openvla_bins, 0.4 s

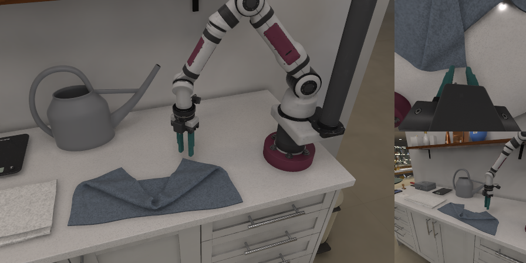R -37 63 1022, 1 80 59, -85 -31 43, 28. Camera 1628, -1 -80 -60

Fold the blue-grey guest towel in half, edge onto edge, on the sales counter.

129 149 145 127 124 125 89
